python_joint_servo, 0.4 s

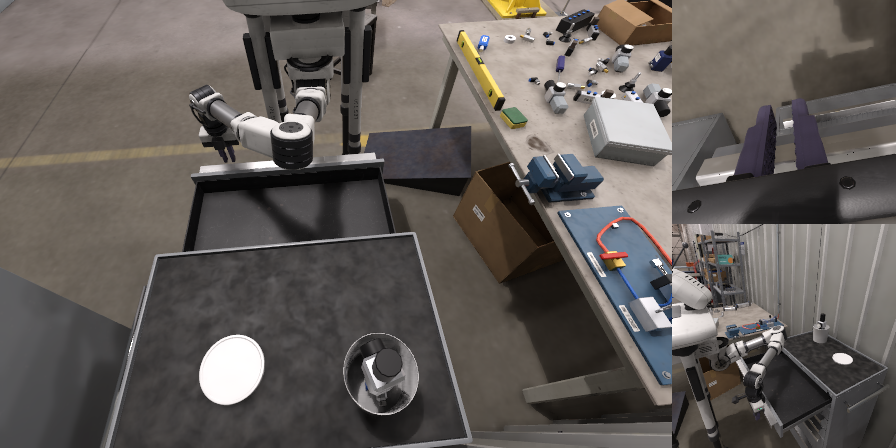R joints 3 104 86 139 78 82 -142, 326 -303 68, 0 0 -100, 0 100 0, 15. Torso joints 617. Camera 1127 2 819, -55 4 -83, 9 100 -2
arm.servo_j([0.059, 1.815, 1.505, 2.427, 1.363, 1.429, -2.477])
arm.gripper.move(0.015)
torso.move(0.617)

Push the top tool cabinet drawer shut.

arm.servo_j([0.029, 1.809, 1.512, 2.423, 1.372, 1.429, -2.443])
